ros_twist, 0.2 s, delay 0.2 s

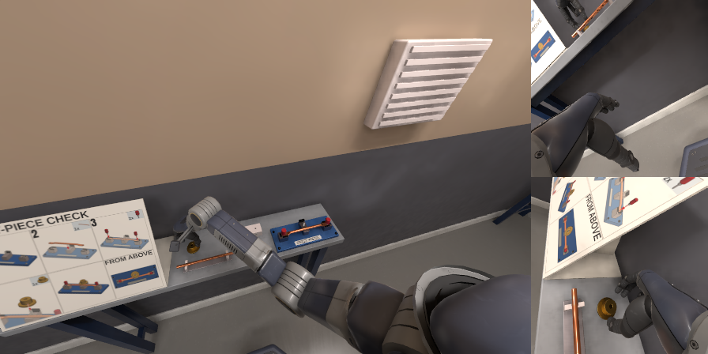R 519 154 928, 0 0 -100, 64 77 0, 47, tips 15 16 124, 24 77 125, 6 78 126, -10 40 66, -21 39 60. L 169 173 697, 23 0 -97, -97 -8 -23, 96, tips 15 12 123, 21 -106 124, 4 -106 125, -13 -107 122, -28 -104 102. Base. Head -15 40. Camera 114 -21 1526, 74 -20 -64, -26 -97 0

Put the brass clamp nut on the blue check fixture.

right_twist: {linear: {x: -0.001, y: -0.001, z: -0.044}, angular: {x: 0.00, y: 0.00, z: 0.00}}
right_gripper: {position: 0.047}
right_thumb: {thumb_x: 0.000, thumb_y: 0.000, thumb_z: 0.000}
right_index: {index_x: 0.000, index_y: 0.000, index_z: 0.000}
right_middle: {middle_x: 0.000, middle_y: 0.000, middle_z: 0.000}
right_ring: {ring_x: 0.000, ring_y: 0.000, ring_z: 0.000}
right_little: {little_x: 0.000, little_y: 0.000, little_z: 0.000}
left_twist: {linear: {x: 0.000, y: 0.000, z: 0.000}, angular: {x: 0.00, y: 0.00, z: 0.00}}
left_gripper: {position: 0.096}
left_thumb: {thumb_x: 0.000, thumb_y: 0.000, thumb_z: 0.000}
left_index: {index_x: 0.000, index_y: 0.000, index_z: 0.000}
left_middle: {middle_x: 0.000, middle_y: 0.000, middle_z: 0.000}
left_ring: {ring_x: 0.000, ring_y: 0.000, ring_z: 0.000}
left_little: {little_x: 0.000, little_y: 0.000, little_z: 0.000}
cmd_vel: {linear: {x: 0.000, y: 0.000}, angular: {z: 0.00}}
head: {pan: 0.00, tilt: 0.00}
